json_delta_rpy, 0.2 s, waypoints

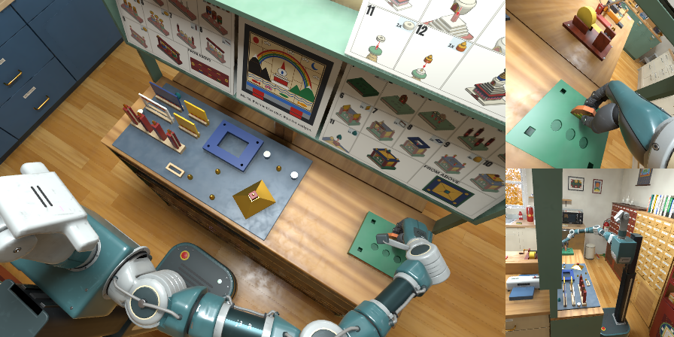R 543 -578 67, -5 4 -100, 99 14 -5, 6, tips 16 33 125, 24 55 126, 7 53 125, -10 43 56, -22 42 51. Base. Camera 184 -367 1027, 30 26 -92, 57 -82 -5

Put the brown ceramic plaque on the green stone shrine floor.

{"arm": {"position": {"x": 2.1, "y": 1.7, "z": -4.3}, "rotation": {"roll": -0.7, "pitch": 0.2, "yaw": 0.4}, "grip": 0.00, "thumb": {"thumb_x": -0.5, "thumb_y": 11.8, "thumb_z": -3.3}, "index": {"index_x": -0.9, "index_y": -4.2, "index_z": -1.4}, "middle": {"middle_x": -0.4, "middle_y": -6.2, "middle_z": -3.4}, "ring": {"ring_x": 0.6, "ring_y": -1.2, "ring_z": 0.3}, "little": {"little_x": 0.7, "little_y": -0.9, "little_z": 0.6}}, "base": {"forward": 0.1, "left": 0.0, "turn_left": 0.0}}
